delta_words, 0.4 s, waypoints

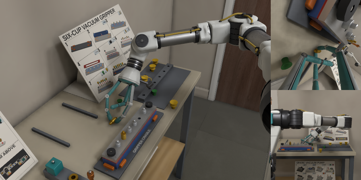R -90 656 719, -35 70 -62, -35 -71 -61, 41, tips 0 53 154, 13 6 199, -13 6 199. Base. Camera 659, -1 59 81, 100 2 0

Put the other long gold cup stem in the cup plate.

R right 13 up 30 near 1 tipaway 7 cw 3 tipright 5 close 15t500500500i491498497m509498497 B500500500
